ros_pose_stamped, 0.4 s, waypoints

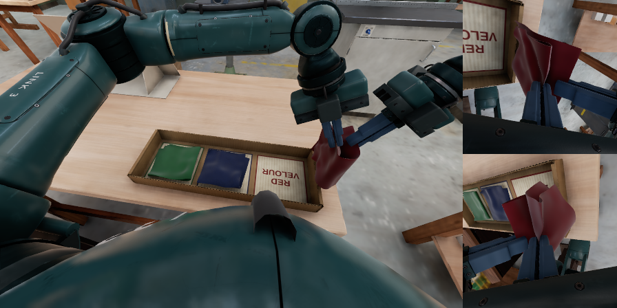R 383 -193 182, -13 51 -85, -1 -86 -52, 2. L 380 -153 180, -15 -51 -85, -1 -86 51, 2. Base. Head 10 52. Camera 103 13 443, 61 11 -79, 17 -98 0
right_pose: {position: {x: 0.3826, y: -0.1928, z: 0.1815}, orientation: {x: -0.961, y: -0.015, z: 0.066, w: 0.268}}
right_gripper: {position: 0.0022}
left_pose: {position: {x: 0.3798, y: -0.1528, z: 0.1796}, orientation: {x: 0.961, y: -0.024, z: -0.071, w: 0.265}}
left_gripper: {position: 0.0022}
base: {forward: 0.0000, left: 0.0000, turn_left: 0.000}
head: {pan: 0.175, tilt: 0.907}

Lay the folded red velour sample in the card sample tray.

right_pose: {position: {x: 0.3810, y: -0.2266, z: 0.1593}, orientation: {x: -0.962, y: -0.015, z: 0.066, w: 0.264}}
right_gripper: {position: 0.0032}
left_pose: {position: {x: 0.3809, y: -0.1865, z: 0.1583}, orientation: {x: 0.962, y: -0.025, z: -0.067, w: 0.265}}
left_gripper: {position: 0.0031}
base: {forward: 0.0000, left: 0.0002, turn_left: 0.000}
head: {pan: 0.173, tilt: 0.907}
